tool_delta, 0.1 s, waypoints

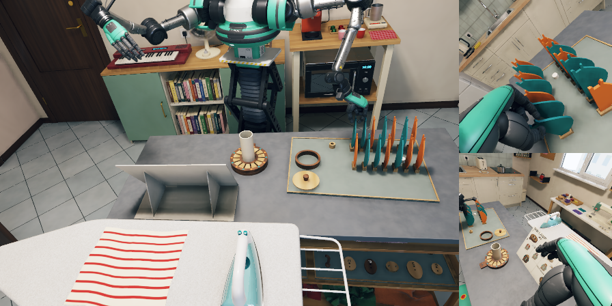R -422 426 1204, 38 90 19, 45 -1 -89, 96, tips 15 -12 123, 21 106 124, 4 106 125, -13 107 122, -28 104 102. L 442 816 1121, 0 100 1, -98 -1 21, 5, tips 15 -32 124, 16 -61 125, 6 -43 75, -10 -40 66, -21 -39 59. Base. Camera 1764, -8 63 77, 99 13 0

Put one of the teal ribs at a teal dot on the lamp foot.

R500499500499499501500t500500500i500500500m500500500r500500500 L500500499500501499495t500496500i500504500m500500500r500500499l500501500 B500500500
